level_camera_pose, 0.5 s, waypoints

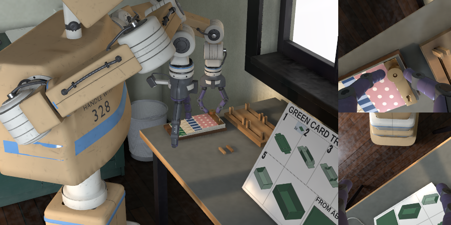R 18 702 1253, 0 100 0, 26 0 97, 126, tips 0 -74 146, 0 74 147. L 140 965 1854, 0 100 0, 100 0 -5, 27, tips 0 22 146, 0 -22 146. Base. Camera 1015, -1 46 89, 100 2 0
R505675563500600500526500597126t500500500i500500500 L535741713500600500600500495027t500500500i500500500 B500500500

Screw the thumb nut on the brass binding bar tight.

L535741713500600500600500495018t500497500i500507500
